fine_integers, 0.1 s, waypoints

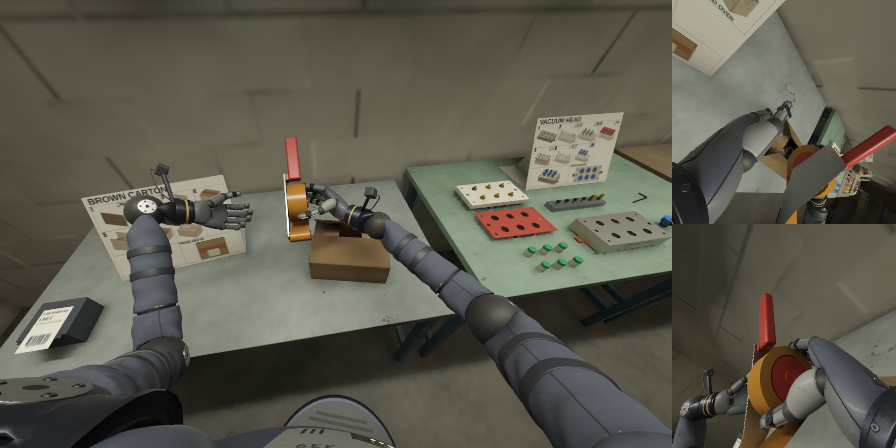R 587 184 1088, -30 95 0, 95 30 3, 96, tips 16 -10 123, 21 109 122, 4 107 125, -13 105 122, -28 102 103. L 554 321 1088, 34 -94 0, -54 -20 82, 0, tips 64 -95 80, 24 -81 105, 5 -84 111, -14 -78 106, -31 -69 91. Base. Head 9 47. Camera 130 13 1512, 67 11 -73, 16 -99 0
58686,18427,108781,-9632,-13580,-9977,9600,1583,-1028,12301,2118,10937,12204,368,10735,12507,-1252,10458,12166,-2801,10180,10327,55389,32131,108780,16091,-2100,7473,0,6400,-9530,7964,2351,-8058,10459,460,-8417,11091,-1358,-7824,10584,-3128,-6879,9125,0,0,0,1581,8205

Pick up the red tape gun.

56900,17483,109887,-8733,-15866,-8805,8825,1183,1672,12501,1859,7846,12799,555,8979,12680,-1046,9215,12418,-2785,10175,10352,53334,36175,108772,16270,-2463,7453,0,6399,-9522,7972,2353,-8045,10455,457,-8418,11086,-1360,-7809,10580,-3130,-6867,9121,-1,0,3,1487,8191
